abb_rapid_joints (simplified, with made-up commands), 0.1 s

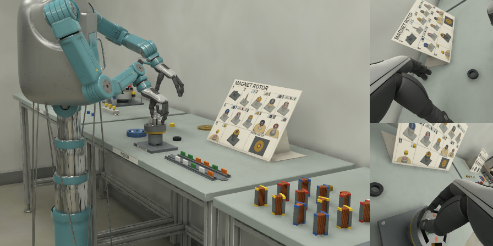R joints 23 -1 -64 93 -19 -102 83, 373 9 114, 0 -1 -100, 91 -42 1, 11, tips 14 29 125, 15 65 125, 6 46 63. L joints 50 64 -75 123 35 -54 50, 409 230 193, 0 0 -100, -94 34 0, 96, tips 15 12 123, 22 -105 124, 4 -106 126. Torso joints 495. Base. Camera 430 -2204 551, 2 98 -20, 100 -2 1
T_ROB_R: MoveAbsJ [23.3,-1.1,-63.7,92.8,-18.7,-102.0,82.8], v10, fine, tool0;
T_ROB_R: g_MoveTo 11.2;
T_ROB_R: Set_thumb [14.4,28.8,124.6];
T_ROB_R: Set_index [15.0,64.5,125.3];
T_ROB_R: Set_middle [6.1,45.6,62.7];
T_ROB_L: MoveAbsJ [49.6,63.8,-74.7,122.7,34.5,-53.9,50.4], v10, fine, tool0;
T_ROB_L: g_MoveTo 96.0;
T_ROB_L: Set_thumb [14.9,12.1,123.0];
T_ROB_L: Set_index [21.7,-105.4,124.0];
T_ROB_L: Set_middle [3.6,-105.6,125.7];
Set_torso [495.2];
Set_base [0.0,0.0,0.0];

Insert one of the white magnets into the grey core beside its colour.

T_ROB_R: MoveAbsJ [23.3,-1.1,-63.7,92.6,-18.7,-101.8,82.9], v10, fine, tool0;
T_ROB_R: g_MoveTo 0.0;
T_ROB_R: Set_thumb [14.9,30.8,124.1];
T_ROB_R: Set_index [15.5,62.5,124.8];
T_ROB_R: Set_middle [6.1,45.6,62.6];
T_ROB_L: Set_thumb [15.0,12.3,123.0];
T_ROB_L: Set_index [21.7,-105.4,123.9];
T_ROB_L: Set_middle [3.6,-105.1,125.7];
Set_base [0.0,-0.2,0.0];
